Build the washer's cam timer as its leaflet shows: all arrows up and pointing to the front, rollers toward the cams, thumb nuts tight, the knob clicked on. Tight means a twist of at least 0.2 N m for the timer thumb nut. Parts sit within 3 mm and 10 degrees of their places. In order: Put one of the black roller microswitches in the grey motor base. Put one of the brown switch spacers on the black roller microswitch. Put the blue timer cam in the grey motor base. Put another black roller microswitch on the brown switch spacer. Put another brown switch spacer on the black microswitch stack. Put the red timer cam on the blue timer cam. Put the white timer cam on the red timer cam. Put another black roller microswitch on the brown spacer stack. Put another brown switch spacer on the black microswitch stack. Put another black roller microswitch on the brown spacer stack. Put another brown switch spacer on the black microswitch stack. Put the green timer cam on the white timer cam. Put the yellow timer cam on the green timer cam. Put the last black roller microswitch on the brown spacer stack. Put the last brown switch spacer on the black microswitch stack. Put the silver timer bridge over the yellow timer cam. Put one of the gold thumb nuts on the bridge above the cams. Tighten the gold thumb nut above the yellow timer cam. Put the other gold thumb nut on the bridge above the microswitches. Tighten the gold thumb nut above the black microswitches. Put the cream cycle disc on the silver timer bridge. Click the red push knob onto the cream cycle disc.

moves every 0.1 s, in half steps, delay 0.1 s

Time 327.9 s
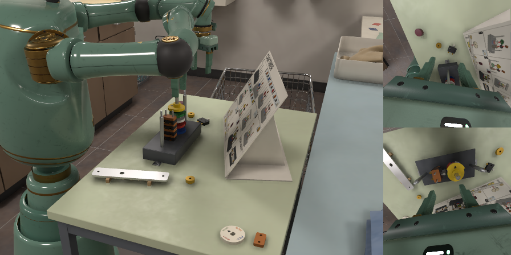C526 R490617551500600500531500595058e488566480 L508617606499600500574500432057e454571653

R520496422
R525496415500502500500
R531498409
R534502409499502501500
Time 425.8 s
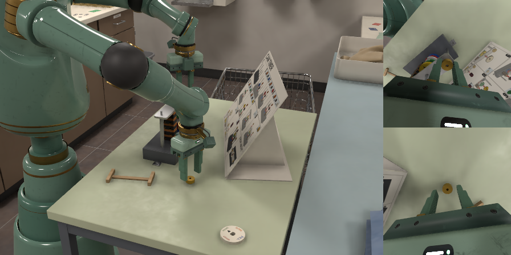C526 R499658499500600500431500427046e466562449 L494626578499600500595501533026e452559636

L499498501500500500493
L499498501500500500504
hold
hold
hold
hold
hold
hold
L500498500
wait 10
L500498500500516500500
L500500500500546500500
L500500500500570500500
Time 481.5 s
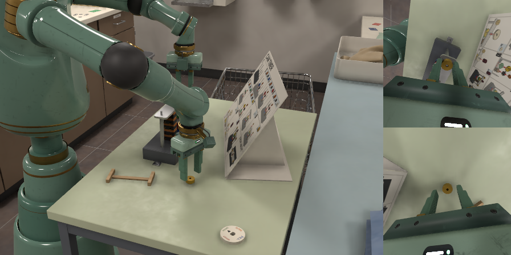C526 R499658499500600500431500427046e466562449 L494626578500600499597500475027e451562637

L500500500500580497500
L500500500501580499500
L499500499501580499500
L499500499499580499500
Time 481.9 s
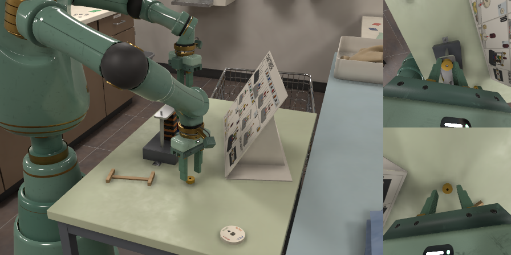C526 R499658499500600500431500427046e466562449 L494626578500600500565500424027e450565636

L499500499499580499500
L500498500499578499500
L499498499500580500500
L500498500499580499500
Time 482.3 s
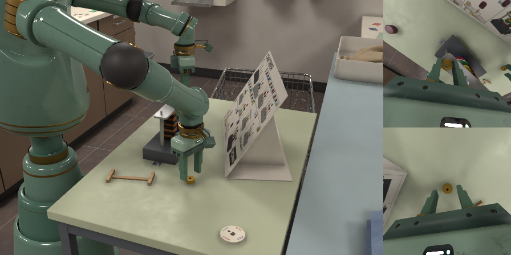C526 R499658499500600500431500427046e466562449 L494626578500600500512500401027e450568636

L499500499499580499500
L497500500499580499500
L500500500499580499500
L500500500500580500500
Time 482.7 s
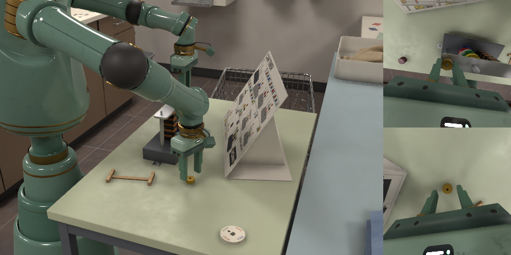C526 R499658499500600500431500427046e466562449 L494626578500600500453500412027e449571635

L497500500500580500500
L499500501500582500500
L500500500500564500500
L499500499500532500500
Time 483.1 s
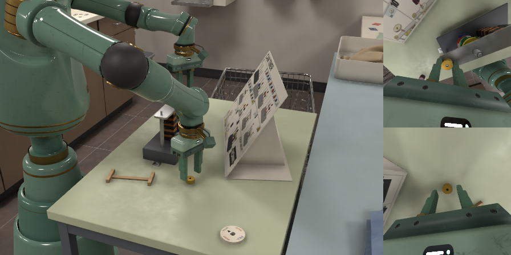C526 R499658499500600500431500427046e466562449 L494626578501600500411500454026e448574635

L499500501500510500500
hold
hold
L500500500500500500514
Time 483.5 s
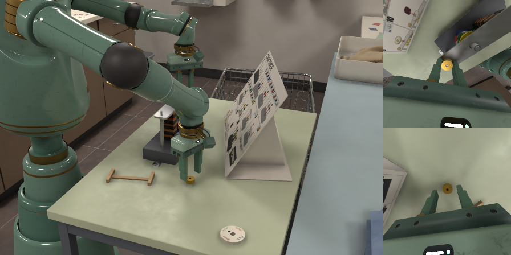C526 R499658499500600500431500427046e466562449 L494626578501600499406500467026e448574634

hold
hold
hold
L497498500
hold
